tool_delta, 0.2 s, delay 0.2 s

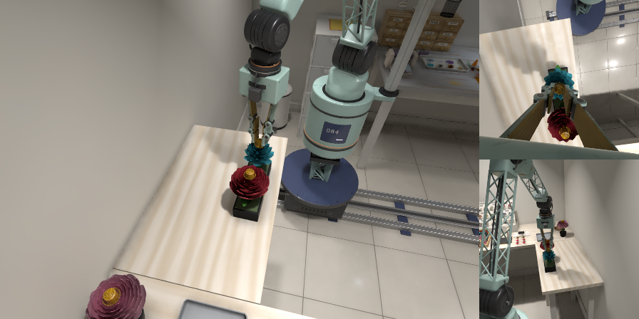R 65 591 706, 0 100 0, 86 0 -50, 23. Base. Camera 788, 0 70 71, 100 0 0

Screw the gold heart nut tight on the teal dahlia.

R500499501500500501516
